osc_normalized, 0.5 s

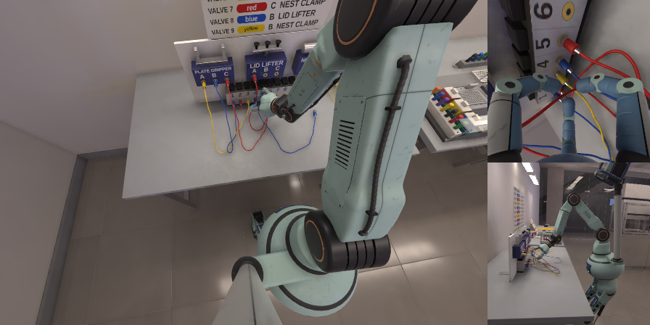R 542 54 66, 70 31 -64, -71 27 -65, 24, tips 0 -20 133, 17 10 133, -17 10 132. Base. Head -9 68. Camera 28 201 661, 37 -6 -93, -16 -99 0

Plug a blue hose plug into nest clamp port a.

[-0.357, -0.335, 0.135, -0.133, 0.036, -0.057, 0.66, 0.000, 0.000, 0.000, 0.000, 0.000, 0.000, 0.000, 0.000, 0.000, 0.000, 0.000, 0.000, 0.000, 0.000]
